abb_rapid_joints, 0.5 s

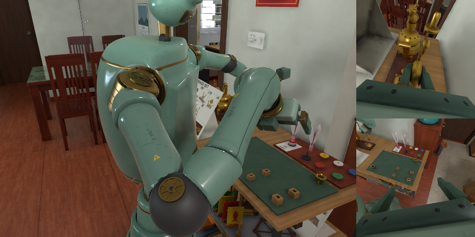R joints 68 54 -49 135 -125 82 -22, 410 -106 416, 38 61 -69, 92 -35 19, 110. L joints 70 66 -110 47 89 -97 -22, 273 775 163, -54 63 -55, 76 65 0, 22. Torso joints 394. Base. Camera 327 -772 720, -27 87 -41, 96 29 -1
T_ROB_R: MoveAbsJ [67.8,54.2,-48.8,135.0,-124.9,82.4,-22.2], vmax, fine, tool0;
T_ROB_R: g_MoveTo 110.0;
T_ROB_L: MoveAbsJ [70.1,65.9,-110.0,46.6,89.3,-97.0,-21.9], vmax, fine, tool0;
T_ROB_L: g_MoveTo 22.4;
Set_torso [393.7];
Set_base [0.0,0.0,0.0];

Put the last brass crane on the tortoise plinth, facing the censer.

T_ROB_R: MoveAbsJ [67.8,54.2,-48.7,135.0,-124.9,82.4,-22.2], vmax, fine, tool0;
T_ROB_L: MoveAbsJ [69.7,72.9,-110.5,60.0,88.6,-99.5,-13.4], vmax, fine, tool0;
T_ROB_L: g_MoveTo 0.0;
Set_base [0.1,-0.1,0.0];
